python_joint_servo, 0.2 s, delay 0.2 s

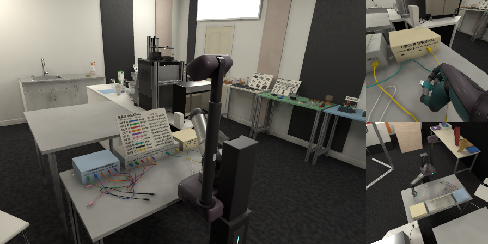R joints 25 65 -45 93 115 65 -73, 490 -376 50, 38 44 -81, 73 -69 -3, 4, tips 19 32 107, 18 57 109, 6 45 63, -10 43 56, -22 42 50. Torso joints 705. Base. Camera -656 796 901, 73 -59 -34, -62 -78 4
arm.servo_j([0.443, 1.143, -0.791, 1.622, 2.000, 1.132, -1.266])
arm.gripper.move(0.004)
arm.move_thumb(0.019, 0.032, 0.107)
arm.move_index(0.018, 0.057, 0.109)
arm.move_middle(0.006, 0.045, 0.063)
arm.move_ring(-0.010, 0.043, 0.056)
arm.move_little(-0.022, 0.042, 0.050)
torso.move(0.705)
base.move(0.000, 0.000, 0.000)

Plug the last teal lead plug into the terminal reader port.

arm.servo_j([0.284, 1.095, -0.744, 1.601, 2.237, 0.607, -0.928])
arm.gripper.move(0.000)
arm.move_thumb(0.019, 0.046, 0.099)
arm.move_index(0.022, 0.041, 0.099)
arm.move_ring(-0.010, 0.044, 0.056)
arm.move_little(-0.021, 0.041, 0.051)
